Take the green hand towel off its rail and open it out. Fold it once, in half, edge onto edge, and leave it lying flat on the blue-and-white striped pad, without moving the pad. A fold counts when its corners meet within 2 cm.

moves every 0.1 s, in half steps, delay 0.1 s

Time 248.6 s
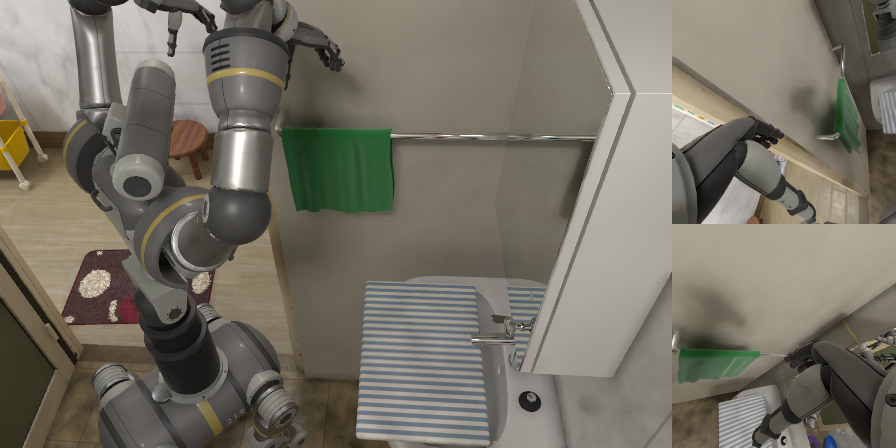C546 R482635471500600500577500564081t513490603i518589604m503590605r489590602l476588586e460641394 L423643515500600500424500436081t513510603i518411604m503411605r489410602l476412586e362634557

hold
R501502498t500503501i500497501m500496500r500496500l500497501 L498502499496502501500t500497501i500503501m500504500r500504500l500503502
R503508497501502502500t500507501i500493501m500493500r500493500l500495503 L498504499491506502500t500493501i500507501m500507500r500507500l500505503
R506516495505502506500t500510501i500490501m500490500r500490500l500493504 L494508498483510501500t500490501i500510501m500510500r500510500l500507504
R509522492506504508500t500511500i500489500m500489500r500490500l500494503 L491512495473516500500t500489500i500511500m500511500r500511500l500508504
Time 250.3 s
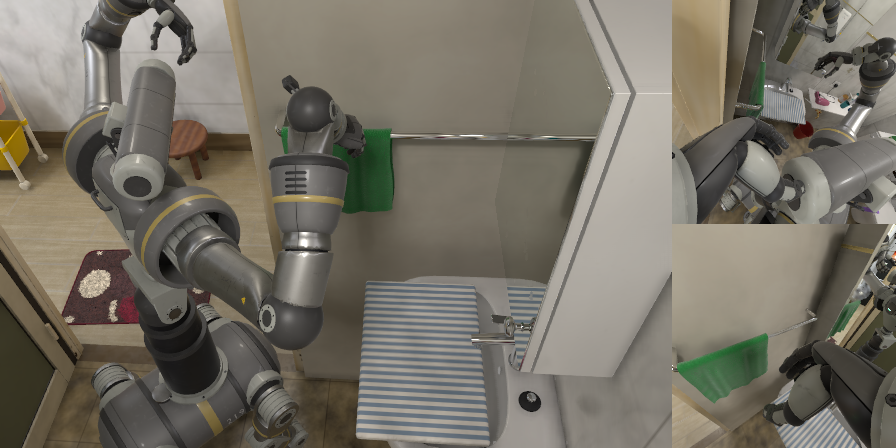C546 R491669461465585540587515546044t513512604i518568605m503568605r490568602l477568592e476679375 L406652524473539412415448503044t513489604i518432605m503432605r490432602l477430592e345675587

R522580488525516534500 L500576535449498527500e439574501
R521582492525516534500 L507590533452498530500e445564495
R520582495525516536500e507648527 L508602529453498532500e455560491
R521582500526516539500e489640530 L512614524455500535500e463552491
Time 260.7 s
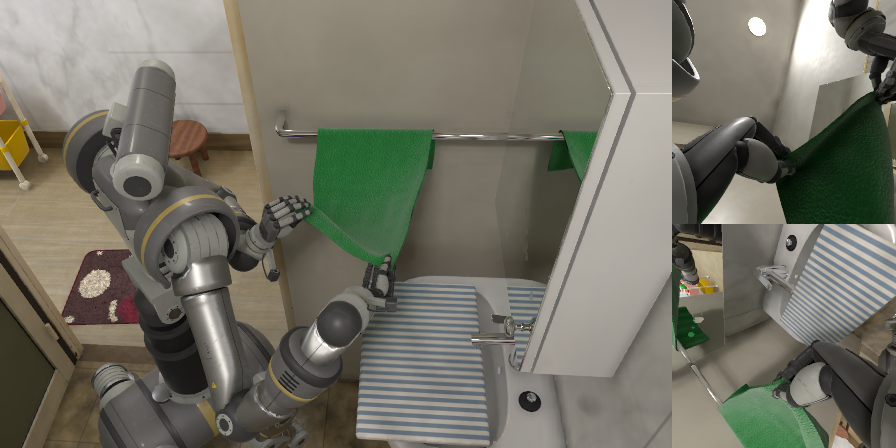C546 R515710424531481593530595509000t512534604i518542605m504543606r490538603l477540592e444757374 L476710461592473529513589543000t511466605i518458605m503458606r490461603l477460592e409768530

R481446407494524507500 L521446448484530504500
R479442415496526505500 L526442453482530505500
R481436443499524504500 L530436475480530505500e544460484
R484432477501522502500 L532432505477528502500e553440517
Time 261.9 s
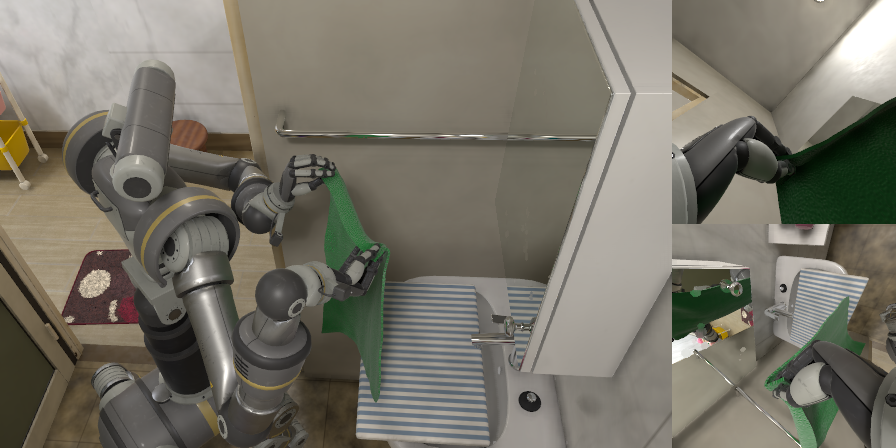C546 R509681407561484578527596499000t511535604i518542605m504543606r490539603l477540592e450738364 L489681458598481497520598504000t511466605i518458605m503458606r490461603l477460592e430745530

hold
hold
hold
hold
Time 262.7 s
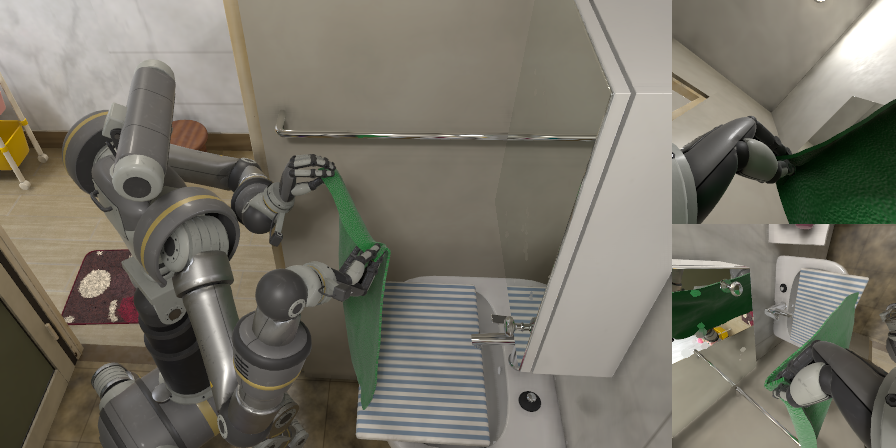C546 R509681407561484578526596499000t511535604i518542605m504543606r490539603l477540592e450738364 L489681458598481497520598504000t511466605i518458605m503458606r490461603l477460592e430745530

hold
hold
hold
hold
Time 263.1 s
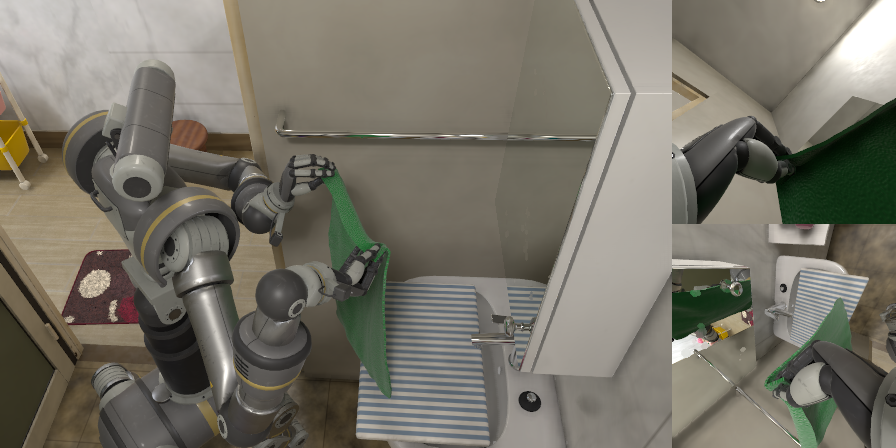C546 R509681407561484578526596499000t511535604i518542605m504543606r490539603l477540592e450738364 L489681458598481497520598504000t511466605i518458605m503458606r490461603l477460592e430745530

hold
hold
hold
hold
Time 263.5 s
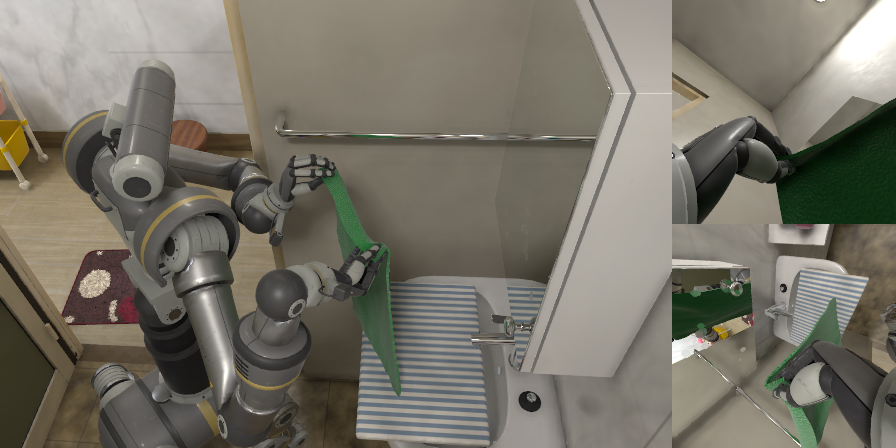C546 R509681407561484578526596499000t511535604i518542605m504543606r490539603l477540592e450738364 L489681458598481497520598504000t511466605i518458605m503458606r490461603l477460592e430745530

hold
hold
hold
hold
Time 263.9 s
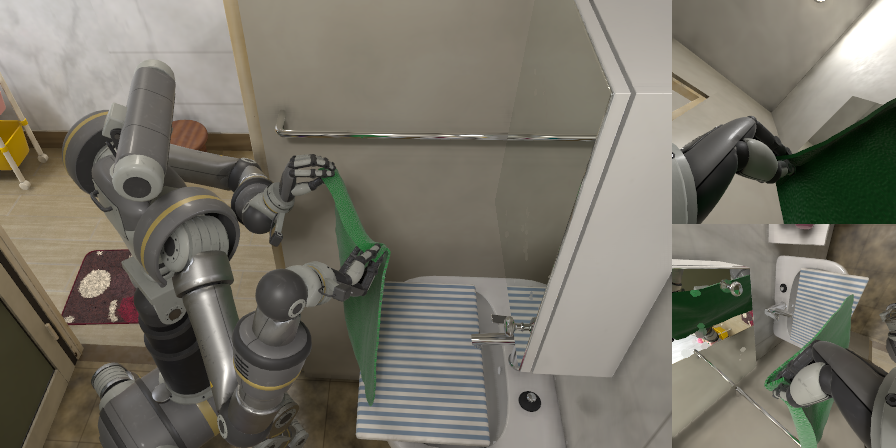C546 R509681407561484578526596499000t511535604i518542605m504543606r490539603l477540592e450738364 L489682458598481497520598504000t511466605i518458605m503458606r490461603l477460592e430745530

hold
hold
hold
hold
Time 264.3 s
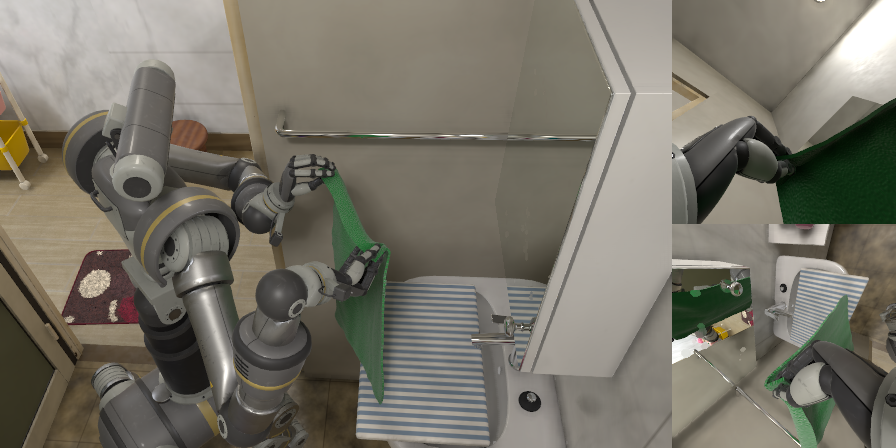C546 R509681407561484578526596499000t511535604i518542605m504543606r490539603l477540592e450738364 L489682458598481497520598504000t511466605i518458605m503458606r490461603l477460592e430745530

hold
hold
hold
hold
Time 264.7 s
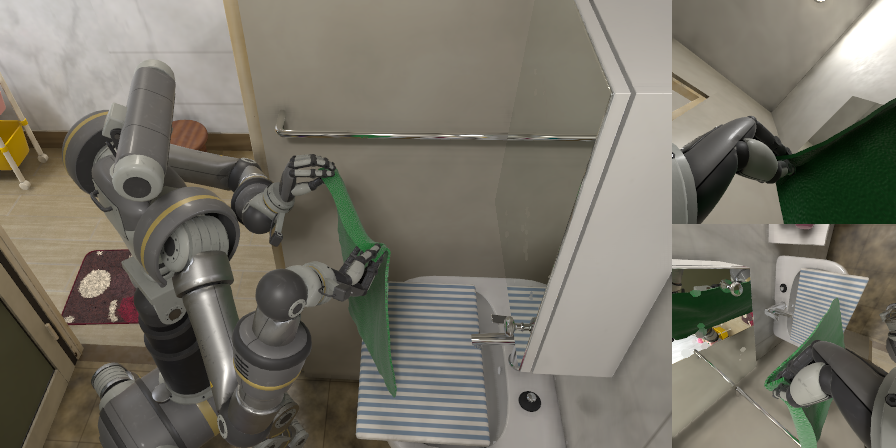C546 R509681407561484578526596499000t511535604i518542605m504543606r490539603l477540592e450738364 L489682458598481497520598504000t511466605i518458605m503458606r490461603l477460592e430745530

hold
hold
hold
hold
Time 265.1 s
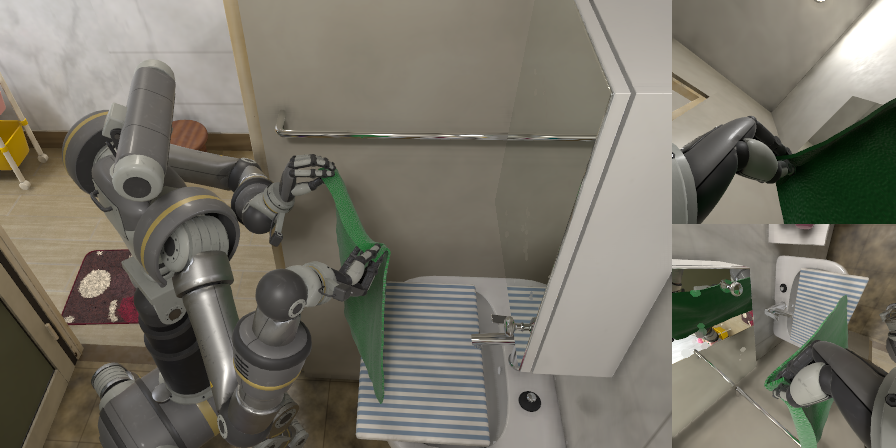C546 R509681407561484578526596499000t511535604i518542605m504543606r490539603l477540592e450738364 L489682458598481497520598504000t511466605i518458605m503458606r490461603l477460592e430745530

hold
hold
hold
hold
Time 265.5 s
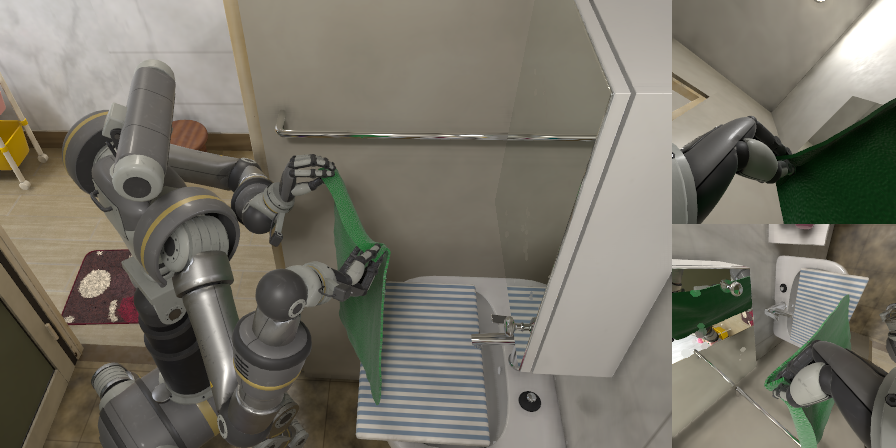C546 R509681407561484578526596499000t511535604i518542605m504543606r490539603l477540592e450738364 L489682458598481497520598504000t511466605i518458605m503458606r490461603l477460592e430745530

hold
hold
hold
hold
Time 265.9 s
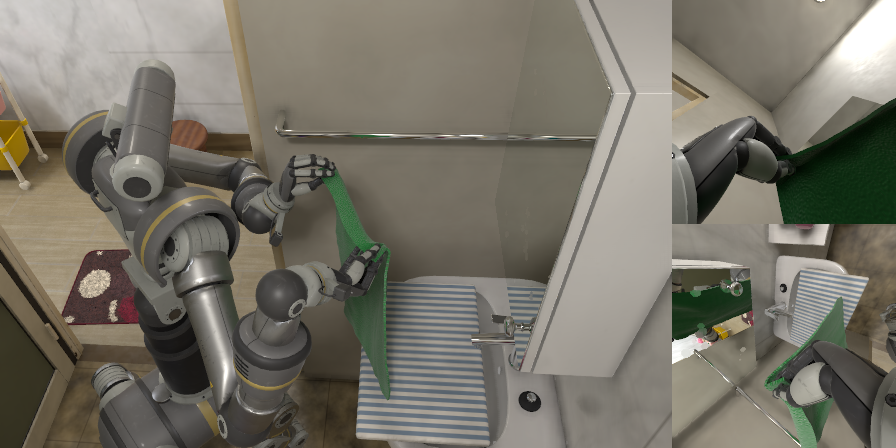C546 R509681407561484578526596499000t511535604i518542605m504543606r490539603l477540592e450738364 L489682458598481497520598504000t511466605i518458605m503458606r490461603l477460592e430745530

hold
hold
hold
hold
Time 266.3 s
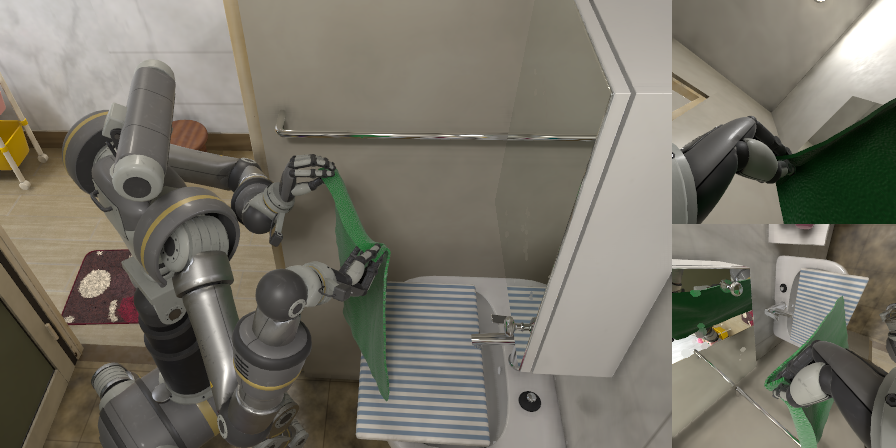C546 R509681407561484578526596499000t511535604i518542605m504543606r490539603l477540592e450738364 L489682458598481497520598504000t511466605i518458605m503458606r490461603l477460592e430745530

hold
hold
hold
hold
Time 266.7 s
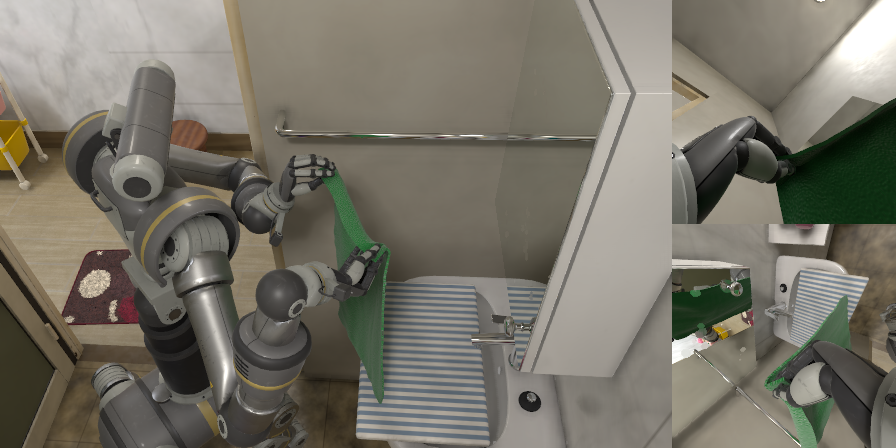C546 R509681407561484578526596499000t511535604i518542605m504543606r490539603l477540592e450738364 L489682458598481497520598504000t511466605i518458605m503458606r490461603l477460592e430745530

hold
hold
hold
hold
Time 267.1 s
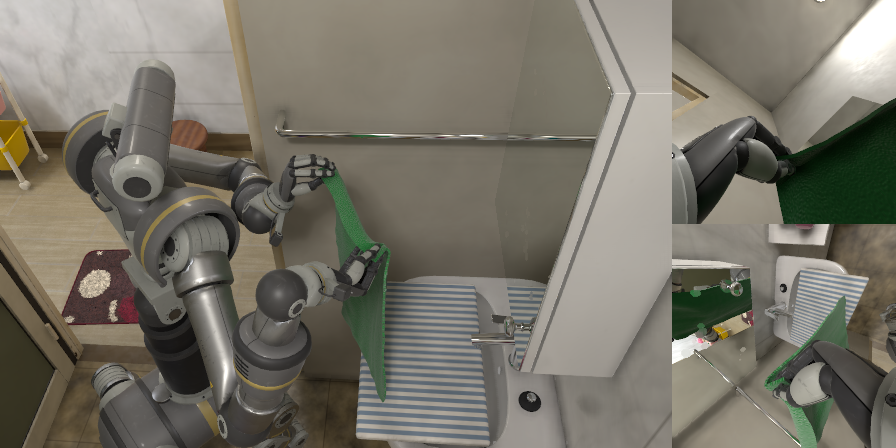C546 R509681407561484578526596499000t511535604i518542605m504543606r490539603l477540592e450738364 L489682458598481497520598504000t511466605i518458605m503458606r490461603l477460592e430745530

hold
hold
hold
hold
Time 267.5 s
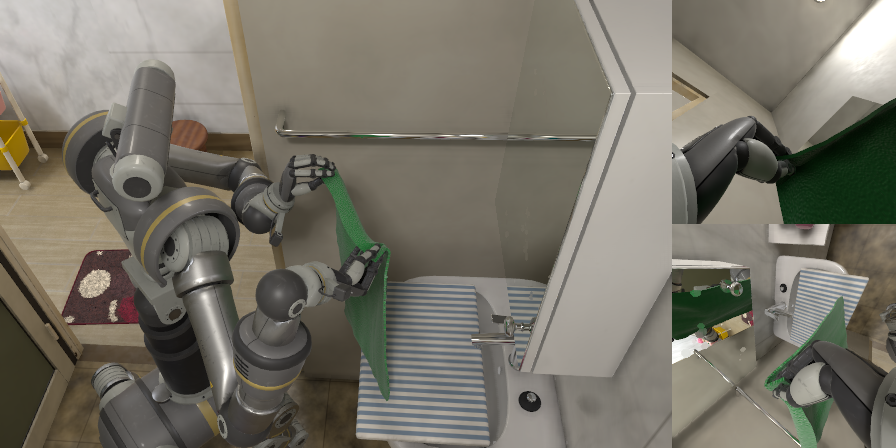C546 R509681407561484578526596499000t511535604i518542605m504543606r490539603l477540592e450738364 L489682458598481497520598504000t511466605i518458605m503458606r490461603l477460592e430745530

hold
hold
hold
hold
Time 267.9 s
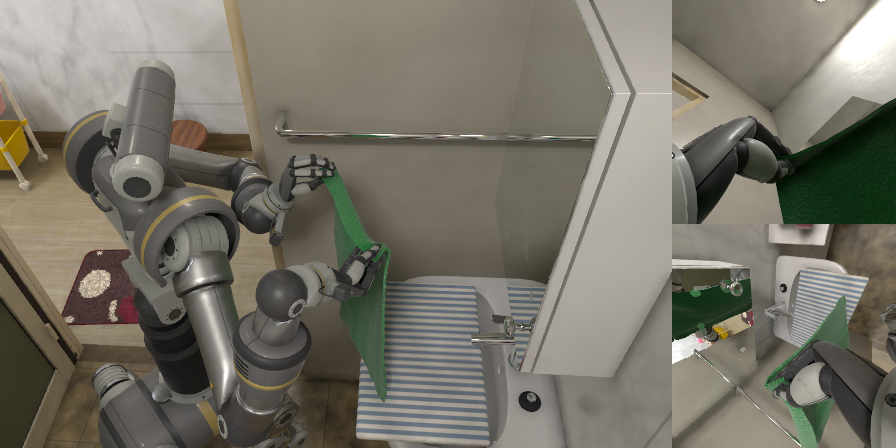C546 R509681407561484578526596499000t511535604i518542605m504543606r490539603l477540592e450738364 L489682458598481497520598504000t511466605i518458605m503458606r490461603l477460592e430745530

hold
hold
hold
hold
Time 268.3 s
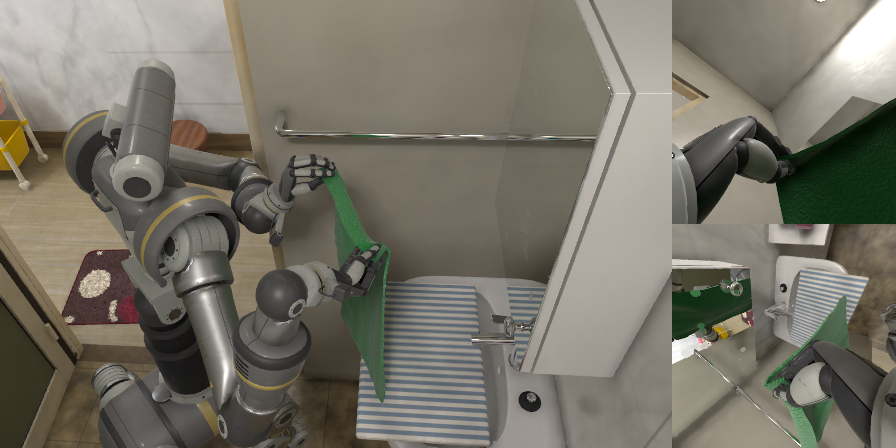C546 R509681407561484578526596499000t511535604i518542605m504543606r490539603l477540592e450738364 L489682458598481497520598504000t511466605i518458605m503458606r490461603l477460592e430745530

hold
hold
hold
hold
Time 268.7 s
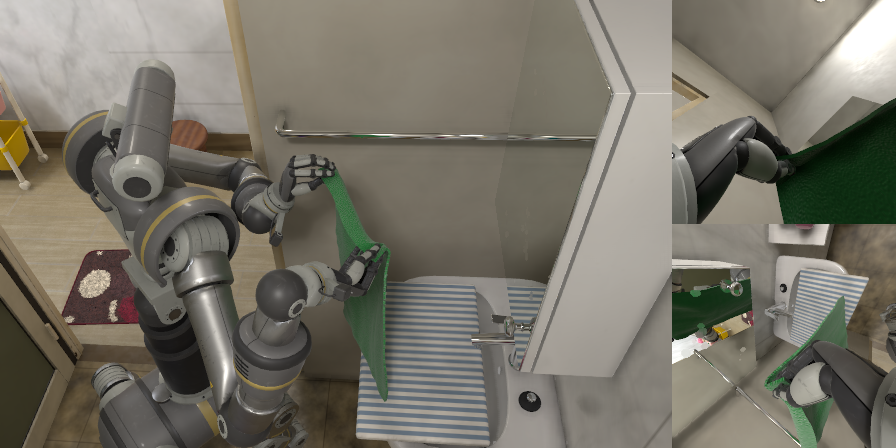C546 R509681407561484578526596499000t511535604i518542605m504543606r490539603l477540592e450738364 L489682458598481497520598504000t511466605i518458605m503458606r490461603l477460592e430745530

hold
Le495508494
Le487528480
Le477548464
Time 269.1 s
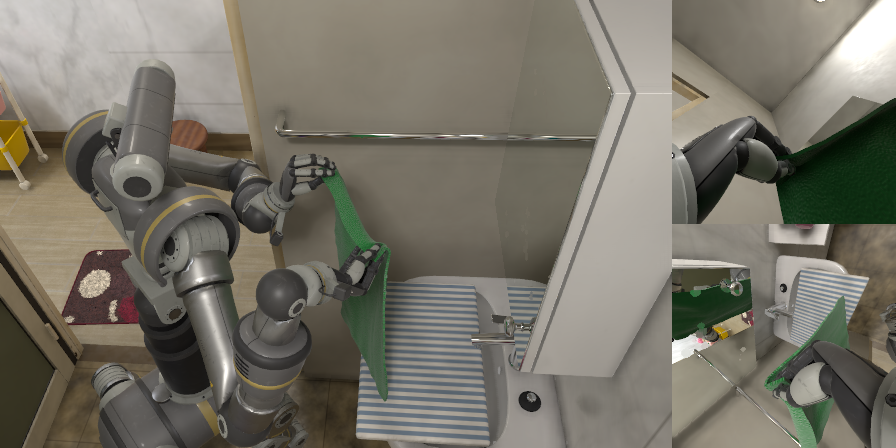C546 R509681408561484578526596499000t511535604i518542605m504543606r490539603l477540592e450738364 L489682458598481498520598504000t511466605i518458605m503458606r490461603l477460592e430746530

Le473554457
Le470552452
Le469548449
L499498502e469542449
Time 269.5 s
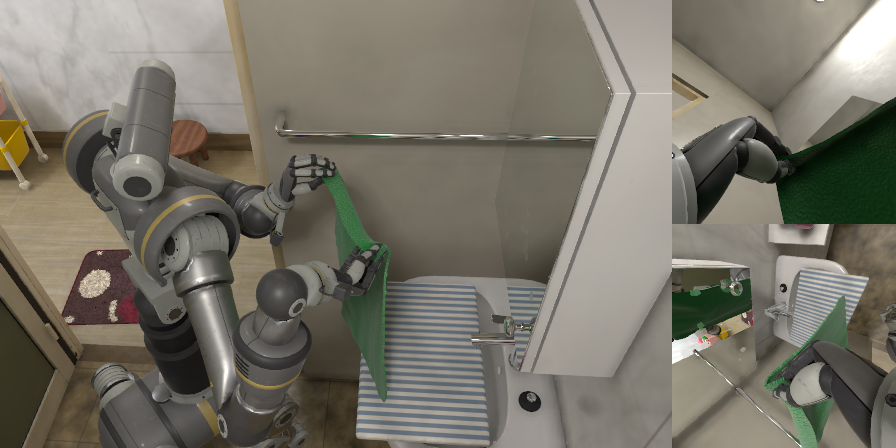C546 R509681408561484578526596499000t511535604i518542605m504543606r490539603l477540592e450738364 L489682458598481498519598504000t511466605i518458605m503458606r490461603l477460592e424756522

R500500500 Le479526465
L500500500
hold
hold
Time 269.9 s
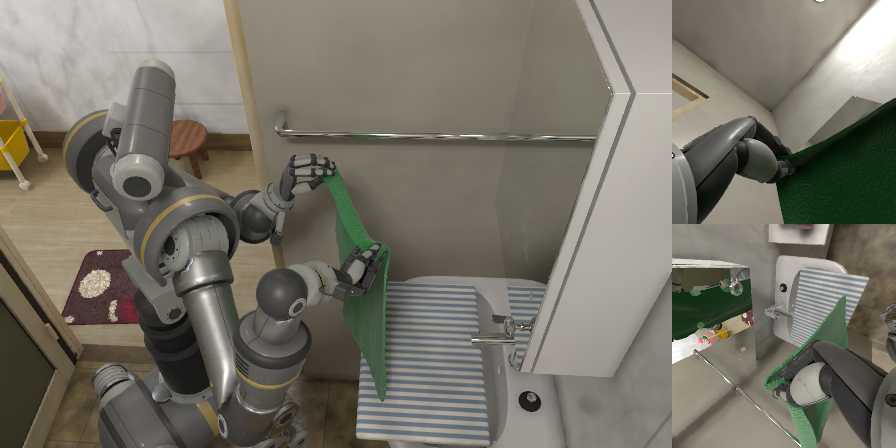C546 R509681408561484578526596499000t511535604i518542605m504543606r490539603l477540592e450738364 L489682458598481498520598504000t511466605i518458605m503458606r490461603l477460592e420762514

hold
hold
hold
hold
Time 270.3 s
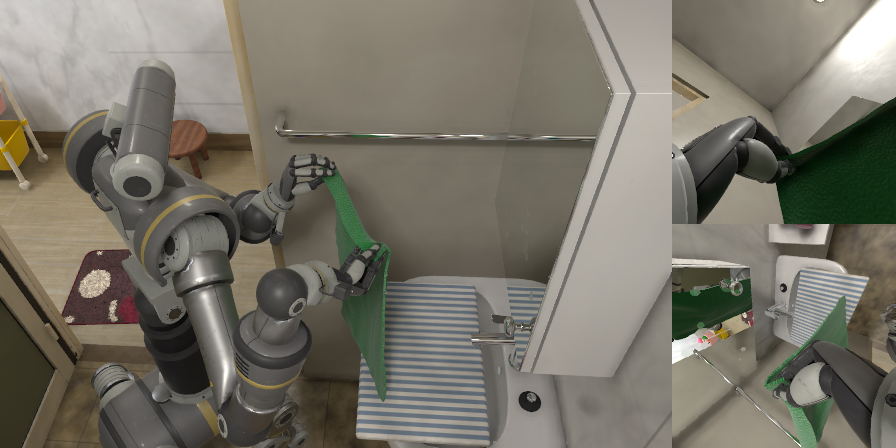C546 R509681408561484578526596499000t511535604i518542605m504543606r490539603l477540592e450738364 L489682458598481498520598504000t511466605i518458605m503458606r490461603l477460592e420762514

hold
hold
hold
hold
hold
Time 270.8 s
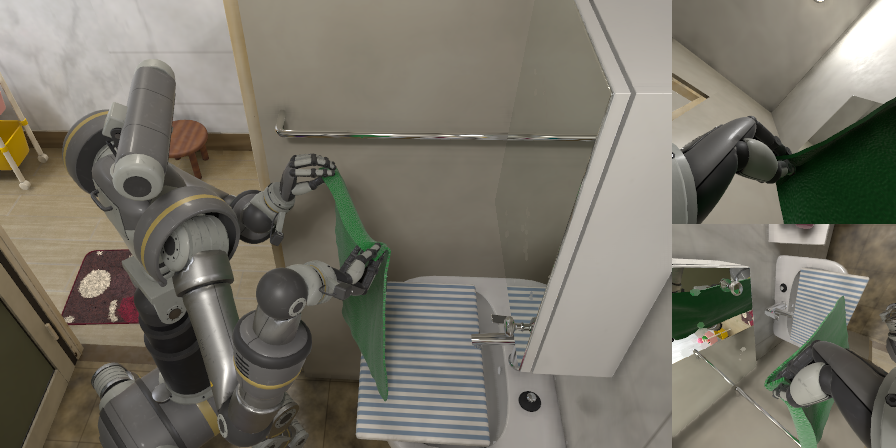C546 R509681408561484578526596499000t511535604i518542605m504543606r490539603l477540592e450738364 L489682458598481498520598504000t511466605i518458605m503458606r490461603l477460592e420762514

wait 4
R500502500
Re494498500 L502502501e493494502
Re488496499 Le486486504
R500500500e482492497 Le482480505
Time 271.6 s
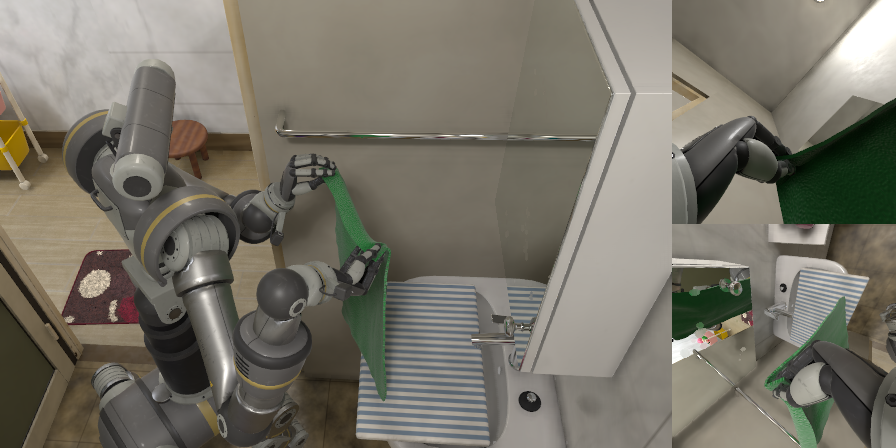C546 R509682408561484578526596499000t511535604i518542605m504543606r490539603l477540592e450738364 L489682458598481498519598504000t511466605i518458605m503458606r490461603l477460592e419762515

Re480492498 Le479478508
Re475490499 Le476472510
Re473490499 Le474468509
Re471488500 Le474464509
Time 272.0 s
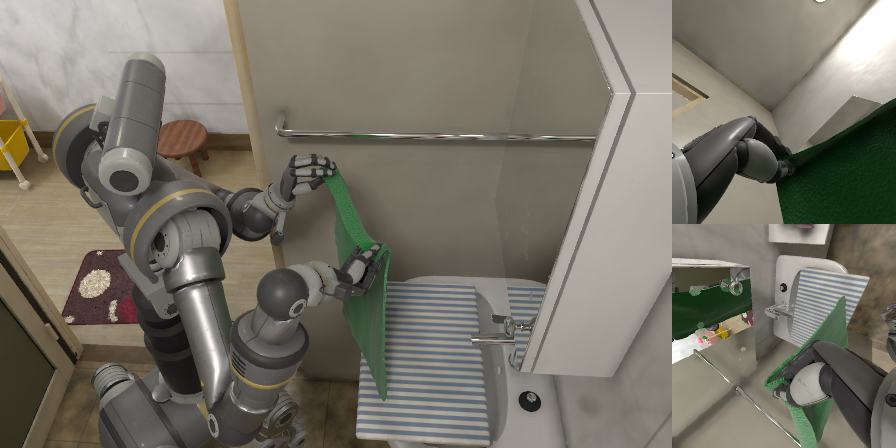C546 R509682408561484578527596499000t511535604i518542605m504543606r490539603l477540592e445737364 L489682458598480498520598504000t511466605i518458605m503458606r490461603l477460592e415757516

R498502499e470488502 Le476462510
Re472488504 Le478462510
Re473488507 Le481462509
R500500500e473486507 Le481462507
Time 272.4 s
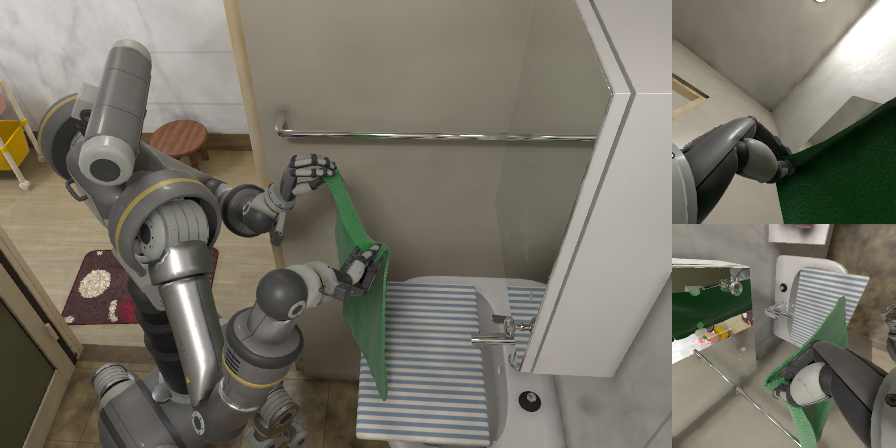C546 R509682408561484578527596499000t511535604i518542605m504543606r490539603l477540592e439734365 L489682458598480498520598504000t511466605i518458605m503458606r490461603l477460592e410749518

Re475486507 L498500499e484464506
Re477486508 Le488468507
R500498500e481488507 L500498500e491472504
Re486490506 Le493478502
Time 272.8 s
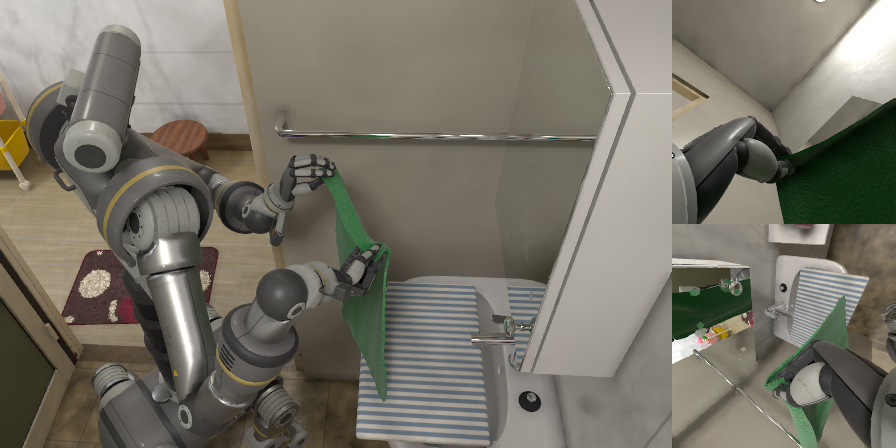C546 R509682408561484578526596499000t511535604i518542605m504543606r490539603l477540592e434731366 L489682458598480498520598504000t511466605i518458605m503458606r490461603l477460592e406741520

hold
Re495496503 Le498492501
hold
hold
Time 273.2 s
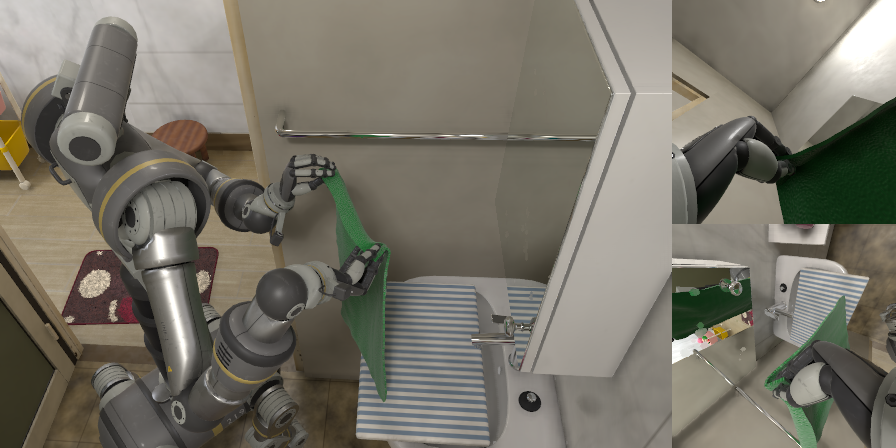C546 R509682408561484578526596499000t511535604i518542605m504543606r490539603l477540592e431730368 L489682458598481498519598504000t511466605i518458605m503458606r490461603l477460592e405738521

hold
hold
hold
hold
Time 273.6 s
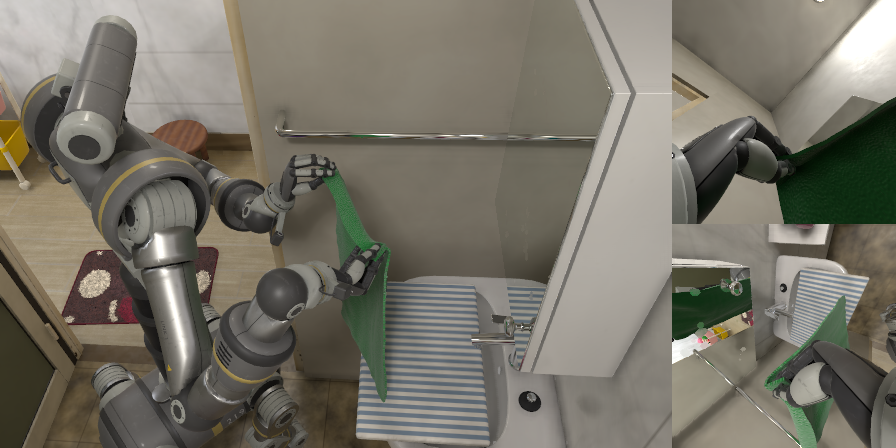C546 R509682408561484578526596499000t511535604i518542605m504543606r490539603l477540592e431730368 L489682458598481498519598504000t511466605i518458605m503458606r490461603l477460592e405738521

hold
hold
hold
hold
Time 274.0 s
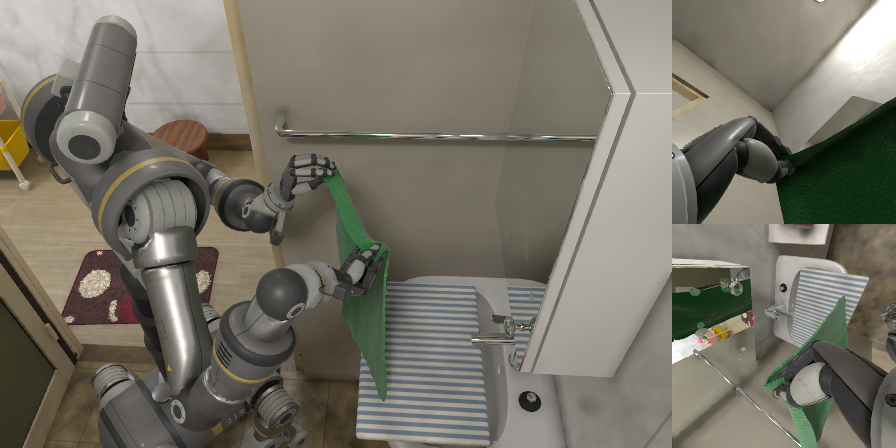C546 R509681408561484578526596499000t511535604i518542605m504543606r490539603l477540592e431730368 L489682458598481498520598504000t511466605i518458605m503458606r490461603l477460592e405738521

hold
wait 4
R510508503499500502500 L510508503e506492508
R519518507501500504500 L519518507499502502500e511484518
R533530514500498506500 L533530514501504504500e521470529
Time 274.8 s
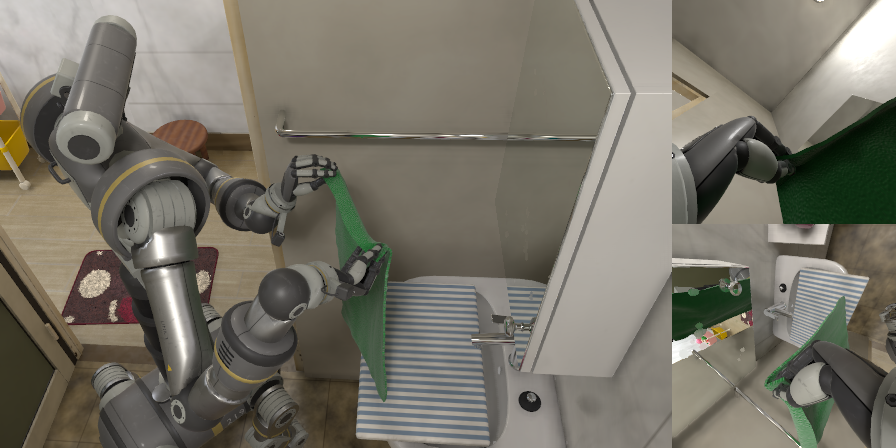C546 R510683408561485578525597499000t511535604i518542605m504543606r490539603l477540592e431729368 L490683458598481497520598504000t511466605i518458605m503458606r490461603l477460592e406737521

R545540517500498506500 L544540519500504506500e527460535
R551546519500498508500 L552546521500504506500e526466526
R553548519500498508500 L554548522500506506500e518478511
R552548521500498508500 L552548521500506506500e512484503
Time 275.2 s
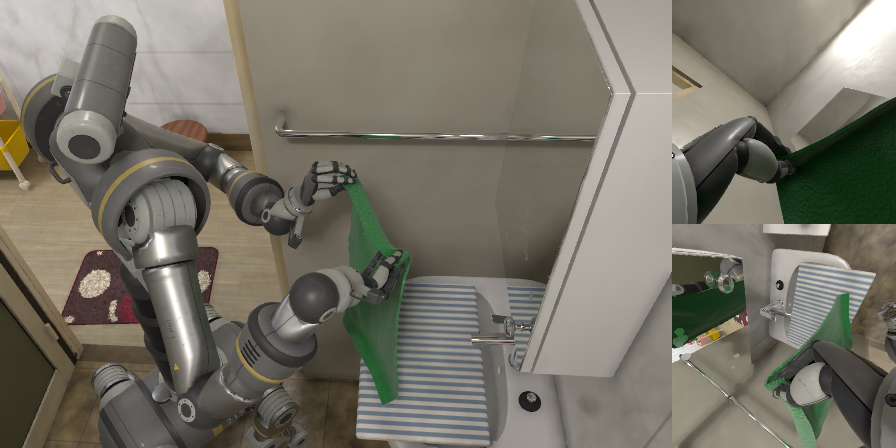C546 R520692412560488579520598500000t511535604i518542605m504543606r490539603l477540592e434730368 L500692462599485494516599504000t511466605i518458605m503458606r490461603l477460592e411730527

R552548521499500510500 L550548521500506506500
R551548519501500511500 L550546521501504504500
R547544518502500509500 L549544518501504504500
R536534512500500506500 L537534515501504504500
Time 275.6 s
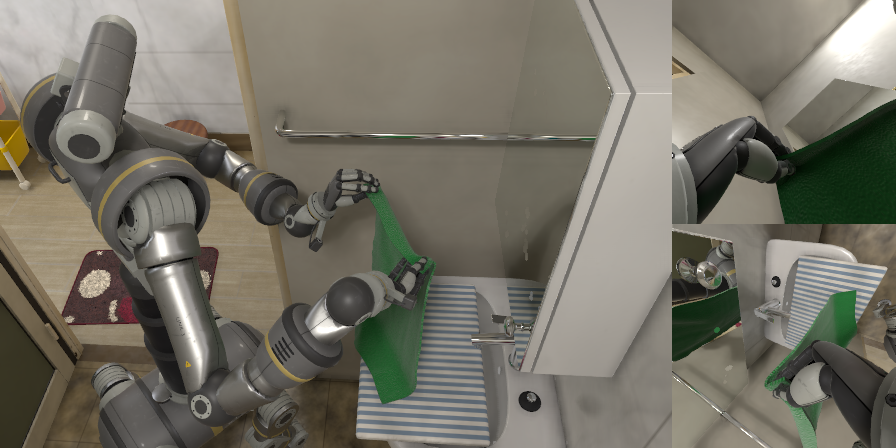C546 R531702416560492580513599500000t511535604i518542605m504543606r490539603l477540592e438728369 L511702467599488490512599503000t511466605i518458605m503458606r490461603l477460592e414727527

R524522509499500504500 L524522511501502504500
R511510505 L511510505
hold
hold
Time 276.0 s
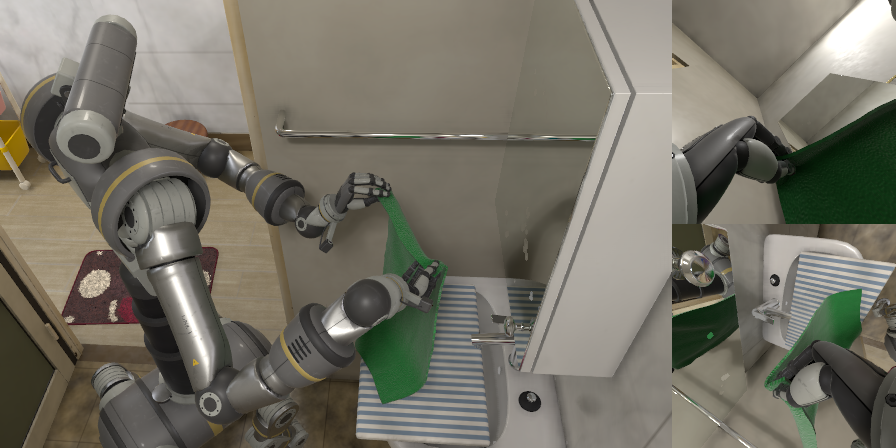C546 R536706418560493580511599500000t511535604i518542605m504543606r490539603l477540592e441728370 L516706468599490489510599504000t511466605i518458605m503458606r490461603l477460592e416725525

hold
R500500500
hold
hold
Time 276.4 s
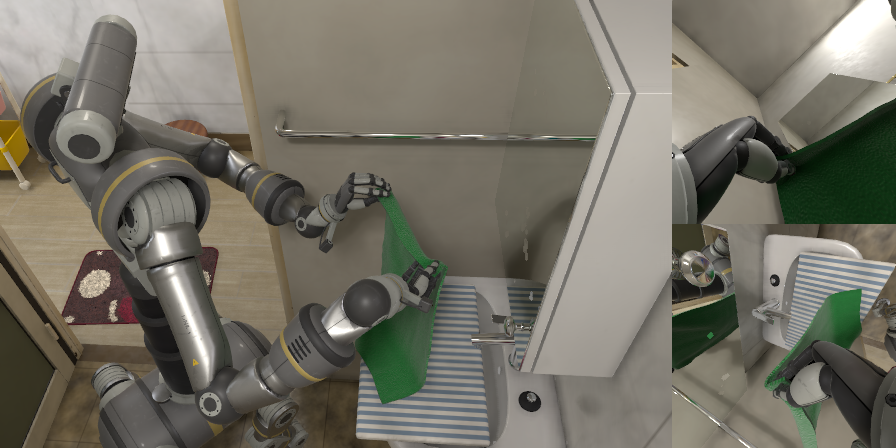C546 R536706418560493580511599500000t511535604i518542605m504543606r490539603l477540592e441728370 L516706468599490489510599504000t511466605i518458605m503458606r490461603l477460592e415725525

hold
hold
hold
hold
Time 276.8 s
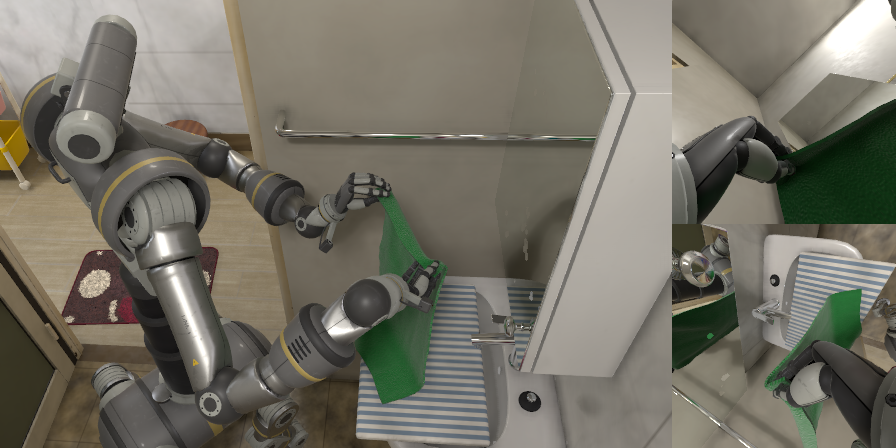C546 R536706418560493580511599500000t511535604i518542605m504543606r490539603l477540592e441728370 L516706468599490489510599504000t511466605i518458605m503458606r490461603l477460592e415725525

hold
hold
hold
hold
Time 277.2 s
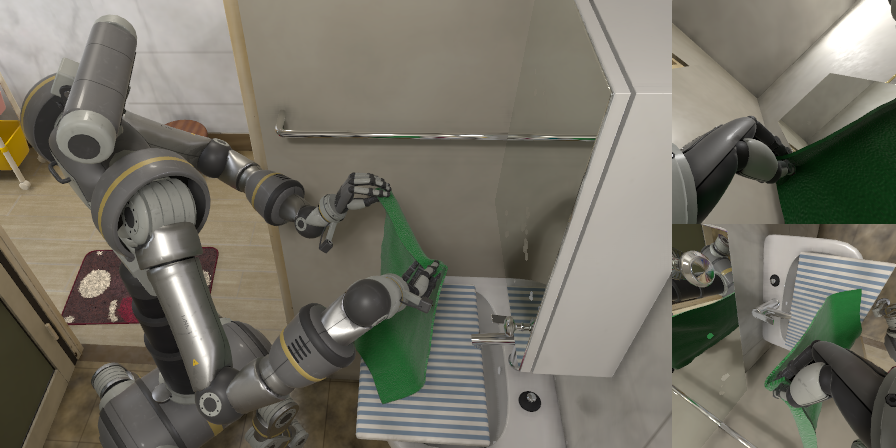C546 R536706418560493580511599500000t511535604i518542605m504543606r490539603l477540592e441728370 L516706468599490489510599504000t511466605i518458605m503458606r490461603l477460592e415725525

hold
hold
hold
hold
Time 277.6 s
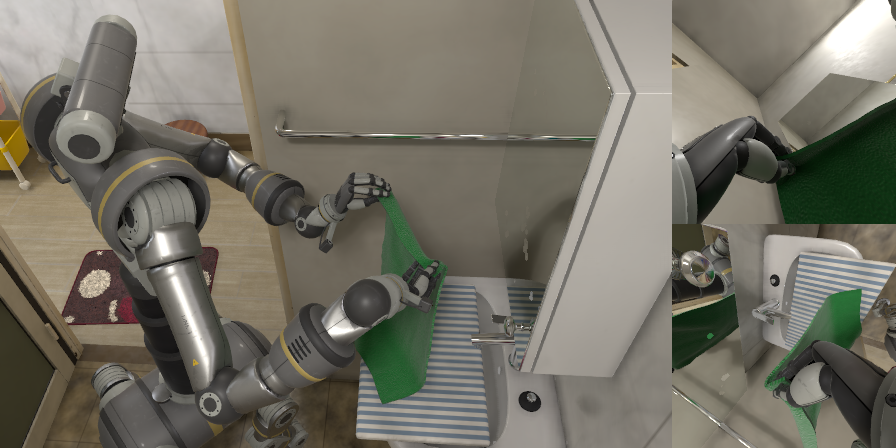C546 R536706418560493580511599500000t511535604i518542605m504543606r490539603l477540592e441728370 L516706468599490489510599504000t511466605i518458605m503458606r490461603l477460592e415725525

hold
hold
R506506502 L506504502498502506500
R516512503502504501500 L516510503497502512500
